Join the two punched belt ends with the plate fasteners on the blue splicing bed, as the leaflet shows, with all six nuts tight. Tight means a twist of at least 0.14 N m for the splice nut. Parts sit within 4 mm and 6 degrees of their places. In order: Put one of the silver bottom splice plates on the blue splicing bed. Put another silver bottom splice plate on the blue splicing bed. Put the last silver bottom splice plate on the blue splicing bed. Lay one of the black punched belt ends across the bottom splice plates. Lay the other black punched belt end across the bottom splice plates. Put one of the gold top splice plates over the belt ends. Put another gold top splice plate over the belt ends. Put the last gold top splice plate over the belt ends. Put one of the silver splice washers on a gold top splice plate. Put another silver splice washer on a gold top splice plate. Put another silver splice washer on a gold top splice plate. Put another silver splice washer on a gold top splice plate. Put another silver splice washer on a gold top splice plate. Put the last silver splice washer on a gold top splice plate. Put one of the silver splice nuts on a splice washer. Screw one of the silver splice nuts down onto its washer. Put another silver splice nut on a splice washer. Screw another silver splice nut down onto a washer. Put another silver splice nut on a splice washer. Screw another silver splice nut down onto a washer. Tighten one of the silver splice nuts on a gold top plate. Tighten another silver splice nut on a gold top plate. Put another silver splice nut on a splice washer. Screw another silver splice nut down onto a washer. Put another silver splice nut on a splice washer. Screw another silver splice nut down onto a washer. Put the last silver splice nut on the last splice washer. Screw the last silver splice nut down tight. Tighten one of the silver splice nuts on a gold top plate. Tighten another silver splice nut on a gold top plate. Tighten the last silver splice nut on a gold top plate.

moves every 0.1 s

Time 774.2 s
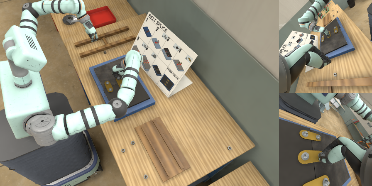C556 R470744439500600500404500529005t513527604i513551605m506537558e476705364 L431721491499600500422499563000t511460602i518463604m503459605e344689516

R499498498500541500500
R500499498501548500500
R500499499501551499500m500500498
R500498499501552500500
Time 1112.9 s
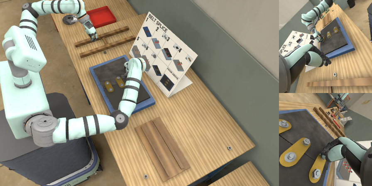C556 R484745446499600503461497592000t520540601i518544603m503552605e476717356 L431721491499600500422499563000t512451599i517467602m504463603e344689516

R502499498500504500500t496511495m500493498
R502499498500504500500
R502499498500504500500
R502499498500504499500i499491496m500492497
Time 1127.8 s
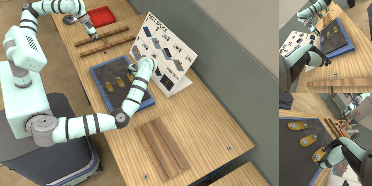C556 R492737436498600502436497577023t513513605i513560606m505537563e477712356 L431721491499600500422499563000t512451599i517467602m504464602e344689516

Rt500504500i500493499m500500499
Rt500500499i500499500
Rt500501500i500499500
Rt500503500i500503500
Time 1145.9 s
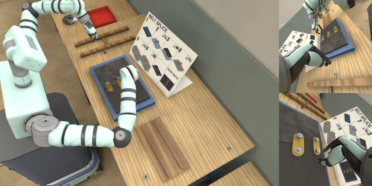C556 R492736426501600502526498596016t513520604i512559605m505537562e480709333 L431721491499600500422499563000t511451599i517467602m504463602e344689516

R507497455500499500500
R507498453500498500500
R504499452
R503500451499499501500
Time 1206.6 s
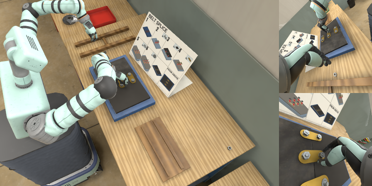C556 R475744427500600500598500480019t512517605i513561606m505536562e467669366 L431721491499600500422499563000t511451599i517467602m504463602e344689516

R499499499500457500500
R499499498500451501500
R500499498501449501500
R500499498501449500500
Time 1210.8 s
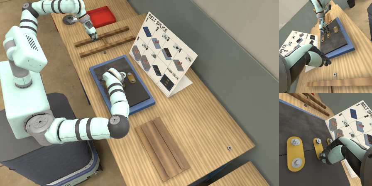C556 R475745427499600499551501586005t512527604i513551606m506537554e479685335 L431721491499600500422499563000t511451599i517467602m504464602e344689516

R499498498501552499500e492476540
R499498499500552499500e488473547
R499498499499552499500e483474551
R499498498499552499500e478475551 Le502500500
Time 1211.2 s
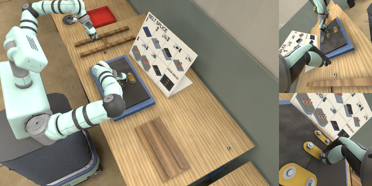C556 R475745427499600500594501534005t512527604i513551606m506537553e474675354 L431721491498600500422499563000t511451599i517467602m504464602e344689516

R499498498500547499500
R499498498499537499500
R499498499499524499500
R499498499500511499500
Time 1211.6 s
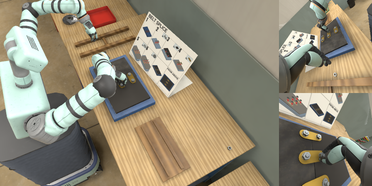C556 R476745428500600500595500470005t512526604i513551606m506537553e465667368 L431721491499600500422499563000t511451599i517467602m504464602e344689516

R499498498500503500500
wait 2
Rt501506499i501493498
Rt499500500i500499500
Rt500499500i500501500
Rt500499500i500502500
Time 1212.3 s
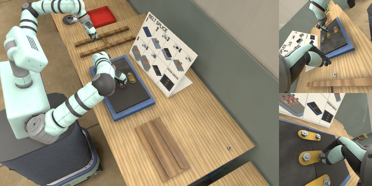C556 R475744427500600500594500467007t512525604i513552606m506537553e465667369 L431721491499600500422499563000t511451599i517467602m504464602e344688516

R499499499t500498500
Rt500497500i499502500
Rt501492500i500510499m500500503
Rt501494500i500509499
Ri500506499m500498504
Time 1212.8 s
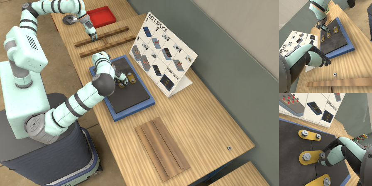C556 R475745428500600500594500467019t513518604i513561605m506537556e465667369 L431721491499600500422499563000t511451599i517467602m504464602e344689516

Rt500499500m500499506
R500498498500494500500m500500505
R499498498500482500500m500501504
R499499498500469500500
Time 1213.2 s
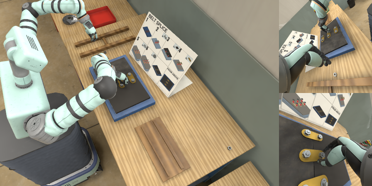C556 R475744428500600499599500486019t513518604i512562605m506536561e467668366 L431721491499600500422499563000t511451599i517467602m504464602e344689516

R500499498500457500500
R500499498501451500500i500499500m500500501
R500499498501449501500
R500499498500448501500
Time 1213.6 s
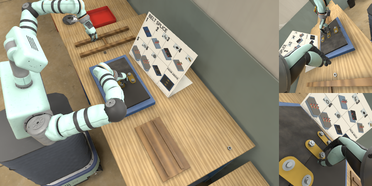C556 R475745427499600499583501556019t513518604i512561605m506536562e476678347 L431721490499600500422499563000t511451599i517467602m504464602e344689516

R500498498501448500500
R500498499501448500500
R500499499501449501500
R501499499501449501500
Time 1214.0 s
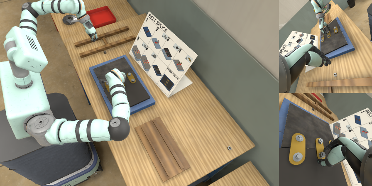C556 R475745427501600498518502598019t513518604i512561605m506536562e479688333 L431721490499600500422499563000t511451599i517467602m504464602e344689516

R501499499501448501500
R500499499501448501500
R499499500501449501500
R499498500501449501500
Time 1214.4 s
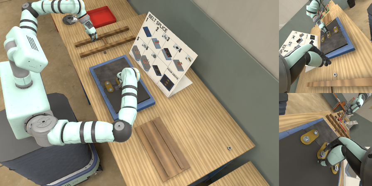C556 R476745427501600500444501583019t513518604i512561605m506536562e481699336 L431721490499600500422499563000t511451599i517467602m504464602e344689516

R498498500500448501500
R498498500500453501500e495506543
R498498500500463501500e493500537
R498499499499476500500
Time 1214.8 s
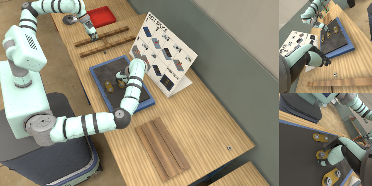C556 R476744427500600501406500533019t513518604i512561605m506536562e479702351 L431721491499600500422499563000t511451599i517467602m504464602e343688515

R498500498499489500500
hold
R500498499
hold
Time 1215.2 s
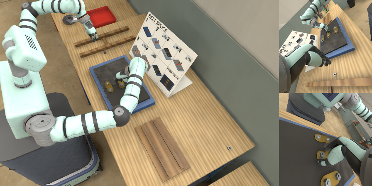C556 R476745427500600500404500528019t513518604i512561605m506536562e478702354 L431721491499600500422499563000t511451599i517467602m504464602e344688515

hold
Rt500505500i500496500
hold
R500499499t500505500i500496500e500505503
Rt500504500i500496500e500505503
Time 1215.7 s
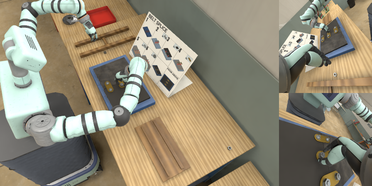C556 R476745427500600500404500528013t513522604i513557605m506536562e479703354 L431721491499600500422499563000t511451599i517467602m504464602e344688515

Rt500504500i500496500
Rt500504500i500496500
Rt500504500i501496500
Rt500504500i501495500
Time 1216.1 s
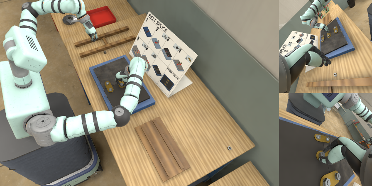C556 R476745427500600500404500528007t513526605i513554605m506536562e479703354 L431721491499600500422499563000t511451599i517467602m504464602e344688515

Rt500502499i500498499
Rt501507498i501493498m500500499
Rt501512496i502489496m500500497
Rt501513496i502488496
R500498498500504500500t501513496i502487496m500500497
R500498498500512500500m500500497e501507492
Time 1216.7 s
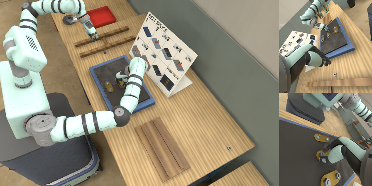C556 R476745427500600500404500529004t513528604i513552605m506537560e479703354 L431721491499600500422499563000t511451599i517467602m504464602e344688515

R499498498500521500500
R499498498500529500500m500500497
R499498498501536500500
R499498498501542499500
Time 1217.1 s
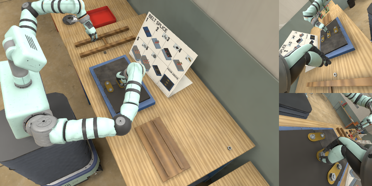C556 R476745427500600500426500567004t512528604i514552605m506537556e480705343 L431721491499600500422499563000t511451599i517467602m504464602e343688515

R499498498500545500500t503512496m500500498
R499498499501546500500
R500498499501544500500
R499498499501539500500m500501498
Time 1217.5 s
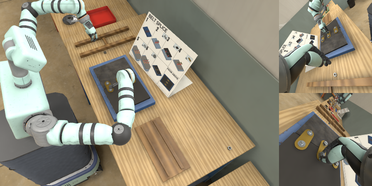C556 R476745427500600499485501599004t513528604i514552605m506537554e480698332 L431721491499600500422499563000t511451599i517467602m504464602e343688515

R499498499501535500500
R499498499501531500500
R499498499500526500500e499487506
R499498499500521500500e499489508
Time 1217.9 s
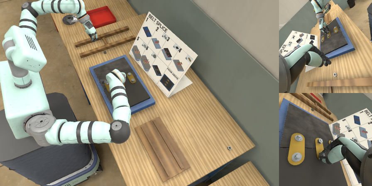C556 R476745427500600500532500595005t513527604i514552605m506538553e480691332 L431721491499600500422499563000t511451599i517467602m504464602e344688515

R499498499500518500500
R499498499500515500500
R499498499500513500500
R499498499500512500500
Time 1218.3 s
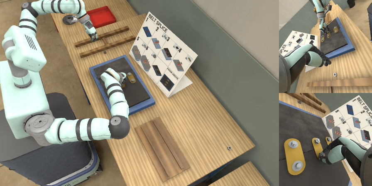C556 R476745427500600500552500586005t513527604i514552605m506538553e479688335 L431721491499600500422499563000t511451599i517467602m504464602e344688515

R499498499500511500500
R500498499500510500500
R500498500500510500500t503513496
R500498500500509499500
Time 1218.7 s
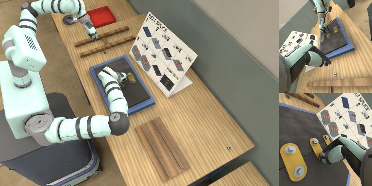C556 R476745427500600500567500575005t513527604i514551605m506538553e479687338 L431721491499600500422499563000t511451599i517467602m504464602e344688515

R499498499500508499500
R499498499500508500500
R500498499500507500500t504514495i501489496
R499498499500506500500
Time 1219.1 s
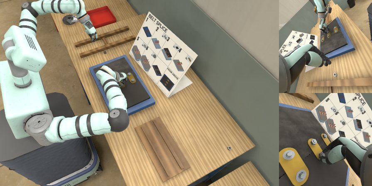C556 R476745427500600500574500567005t513527604i514551605m506538553e479685341 L431721491499600500422499563000t511451599i517467602m504464602e344688515

R499498499500507500500
R499498499500507500500
R499498499500507500500
R500498499500507500500
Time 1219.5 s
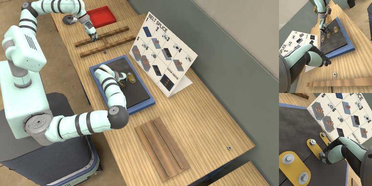C556 R475745427500600500581500558005t513527604i513551605m506538553e478684343 L431721491499600500422499563000t511451599i517467602m504464602e344688515

R499498499500505500500
hold
hold
hold
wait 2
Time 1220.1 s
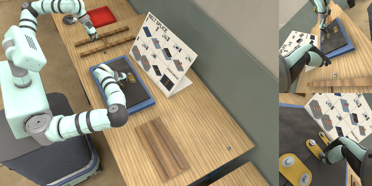C556 R475745427500600500584500554005t513527604i513551605m506538553e478683344 L431721491499600500422499563000t511451599i517467602m504464602e344688515

R500498499500503500500
R500498499500506500500t504515495i502488495
R500498499500507500500
R499498499500507500500
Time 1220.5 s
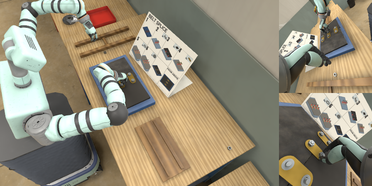C556 R475745427500600500587500550005t513527604i513551605m506538553e477682346 L431721491499600500422499563000t511451599i517467602m504464602e344688515

R499498499500507499500
R500498499500507500500
R500498499500507500500
R500498499500507500500
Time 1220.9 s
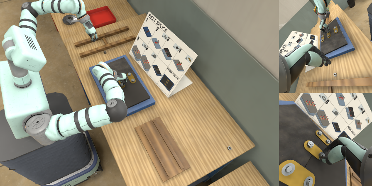C556 R475745427500600500592500540005t513527604i513551604m506538553e477681349 L431721491499600500422499563000t511451599i517467602m504464602e344688515

R500498499500507500500
R500497499501506500500
R500497499500506499500
R500498499500506499500
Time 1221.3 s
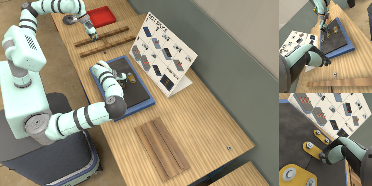C556 R475745427500600500595500531005t513527604i513551604m506538553e476679352 L431721491499600500422499563000t511451599i517467602m504464602e344688515

R500498499500506500500
R500497499500506500500
R500498499500506500500
R500498499500506500500
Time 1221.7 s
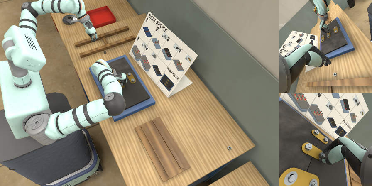C556 R475745427500600500597500523005t512527604i513551604m506538553e475678354 L431721491499600500422499563000t511451599i517467602m504464602e344688515

R500498499500505500500
R500498499500505500500
R500498499500505500500t507516495i502489497
R500498499501505499500
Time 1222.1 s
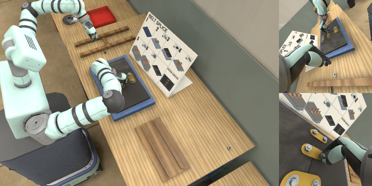C556 R475745427500600499599500514005t512527604i513551604m506538553e474676356 L431721491499600500422499563000t511451599i517467602m504464602e344688515

R500498499500504499500
R500498499500504500500
R500498499500505500500
R500498499500505500500
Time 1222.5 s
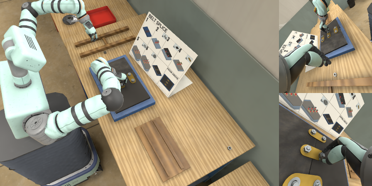C556 R475745427500600500600500507006t512526604i514551605m506538553e473675358 L431721491499600500422499563000t511451599i517467602m504464602e344688515

hold
Rt508516495
hold
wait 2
R500499500500502500500t508518494i501488496
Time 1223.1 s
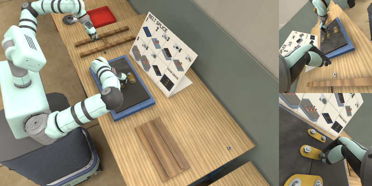C556 R475745427500600500600500505006t512526604i514551605m506538553e473675359 L431721491499600500422499563000t511451599i517467602m504464602e344688515

R500499500500504500500
R500499500500505500500
R500499499500505500500
R500498499500505500500
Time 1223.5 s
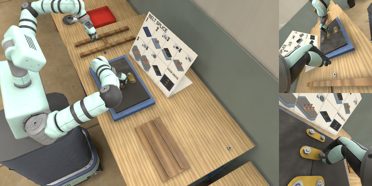C556 R475745427500600500600500498005t512527604i513551605m506538553e472674360 L431721491499600500422499563000t511451599i517467602m504464602e344688515

R500498499500505500500
R500498499500505500500
R499498499500505500500
R499498499500504500500
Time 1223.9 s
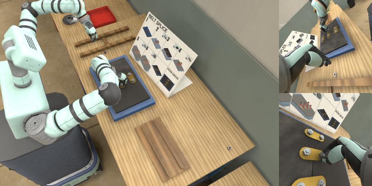C556 R475745427500600499600500491005t512527604i513552605m506538553e470673362 L431721491499600500422499563000t511451599i517467602m504464602e344688515

R500499500500503500500
R500499500501504500500
R500498499501504500500
R500498499500504500500
